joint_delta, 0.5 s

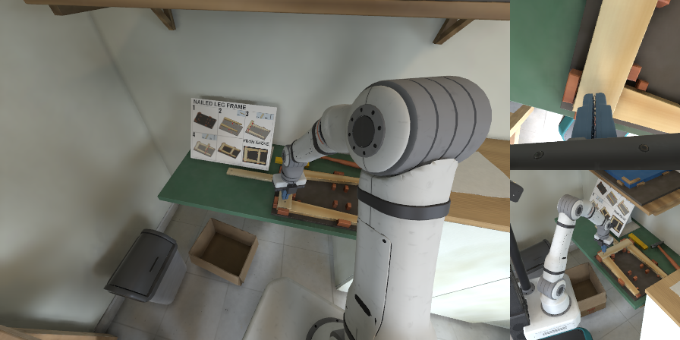R joints -38 26 117 2 35 -2, 428 293 894, 1 3 -100, 62 -78 -2, 2. Torso joints 477. Base. Head 29 47. Camera -7 189 1508, 60 33 -73, 49 -87 0

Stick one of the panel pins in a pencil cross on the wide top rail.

R495498503484493517512 B500500500 E501500
